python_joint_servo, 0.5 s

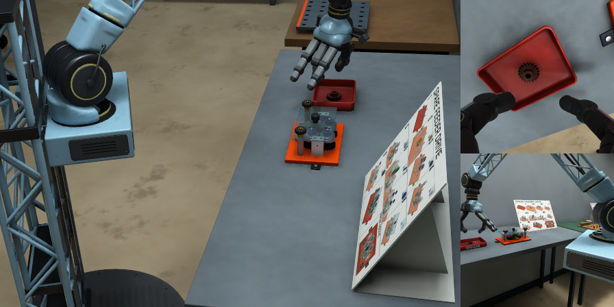R joints -25 39 -17 90 21 58 142, 749 194 96, -8 11 -99, -80 -60 0, 60, tips 0 -42 167, 30 125 157, 0 41 170, -30 125 157. Torso joints 471. Camera 207 -1664 949, 11 86 -50, 99 -16 -5
arm.servo_j([-0.434, 0.679, -0.305, 1.573, 0.374, 1.005, 2.472])
arm.gripper.move(0.060)
arm.move_thumb(0.000, -0.042, 0.167)
arm.move_index(0.030, 0.125, 0.157)
arm.move_middle(0.000, 0.041, 0.170)
arm.move_ring(-0.030, 0.125, 0.157)
torso.move(0.471)

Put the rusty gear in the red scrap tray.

arm.servo_j([-0.476, 0.494, -0.335, 1.773, 0.336, 0.993, 2.476])
arm.gripper.move(0.090)
arm.move_thumb(0.000, -0.058, 0.176)
arm.move_middle(0.000, 0.055, 0.178)
